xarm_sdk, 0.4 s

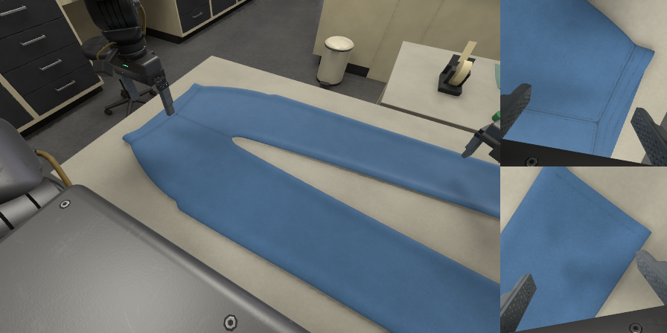R 654 -278 82, 18 -19 -96, -65 -76 3, 110. L 410 493 140, 0 0 -100, 0 100 0, 110. Base. Head 30 52. Camera 116 38 494, 53 31 -79, 50 -87 0
right.set_servo_cartesian([654.0, -278.1, 82.0, 178.4, -15.2, -40.5])
right.set_gripper_position(850)
left.set_servo_cartesian([410.1, 492.7, 139.6, -180.0, 0.0, 180.0])
left.set_gripper_position(850)
base.move(0.0, 0.0, 0.0)
head.move(30.0, 51.9)

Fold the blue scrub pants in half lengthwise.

right.set_servo_cartesian([684.9, -286.1, 83.0, 193.9, -8.0, -84.0])
left.set_servo_cartesian([409.9, 492.8, 139.8, -180.0, 0.0, 180.0])
